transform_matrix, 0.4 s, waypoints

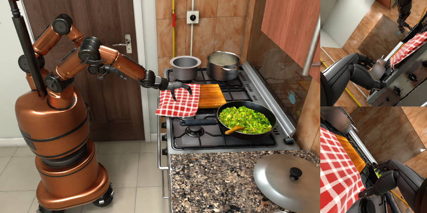R 453 -656 996, 33 -29 -90, 71 -54 44, 74, tips 12 -4 104, 18 83 105, 3 82 105, -10 83 102. L 430 -239 990, 49 -55 -68, -46 50 -73, 58, tips 12 -4 104, 18 -75 105, 3 -75 105, -11 -75 102. Camera -450 -1411 1707, 58 60 -55, 70 -71 -3
right matrix: 0.614 0.715 0.334 0.453 0.789 -0.540 -0.295 -0.656 -0.030 0.445 -0.895 0.996; gripper: 0.074; thumb: 0.012 -0.004 0.104; index: 0.018 0.083 0.105; middle: 0.003 0.082 0.105; ring: -0.010 0.083 0.102
left matrix: -0.741 -0.459 0.490 0.430 -0.672 0.500 -0.547 -0.239 0.006 -0.734 -0.679 0.990; gripper: 0.058; thumb: 0.012 -0.004 0.104; index: 0.018 -0.075 0.105; middle: 0.003 -0.075 0.105; ring: -0.011 -0.075 0.102

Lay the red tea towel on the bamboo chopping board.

right matrix: 0.430 0.879 0.206 0.478 0.902 -0.412 -0.129 -0.632 -0.029 0.241 -0.970 0.991; gripper: 0.081; thumb: 0.013 -0.008 0.105; index: 0.018 0.087 0.105; middle: 0.003 0.088 0.105; ring: -0.010 0.088 0.102
left matrix: -0.710 -0.500 0.495 0.461 -0.704 0.497 -0.507 -0.166 0.008 -0.709 -0.705 1.002; gripper: 0.061; thumb: 0.012 -0.002 0.104; ring: -0.011 -0.076 0.102
